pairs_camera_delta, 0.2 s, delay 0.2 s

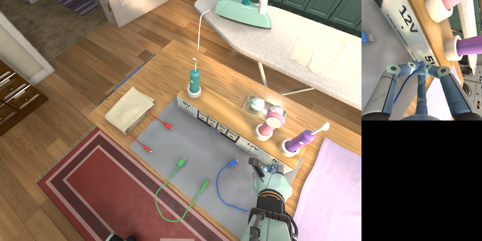R 296 155 576, 46 -27 84, 88 3 -47, 4, tips 0 -13 146, -3 -2 137, -12 7 145. Base. Camera 661, -3 -45 -89

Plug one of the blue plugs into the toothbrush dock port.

position x=+0 y=+0 z=+1 rotation rx=+0.1 ry=+0.0 rz=-0.1 grip=-1 thumb thumb_x=-1 thumb_y=+20 thumb_z=-13 index index_x=-4 index_y=-3 index_z=-2 middle middle_x=+20 middle_y=-17 middle_z=-16 | base forward=+0 left=+0 turn_left=+0.0
